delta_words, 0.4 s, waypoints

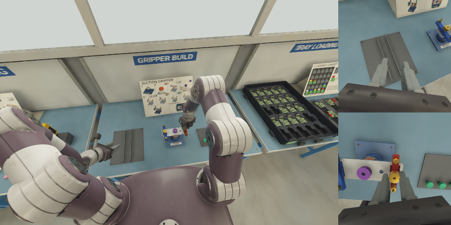R 114 756 443, -1 100 2, 91 0 40, 24. L -311 689 282, 22 75 62, 94 1 -35, 32. Base. Camera 889, 0 80 60, 100 0 0

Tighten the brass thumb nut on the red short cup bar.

R away 1 cw 1 open 10 L right 0 B500500500
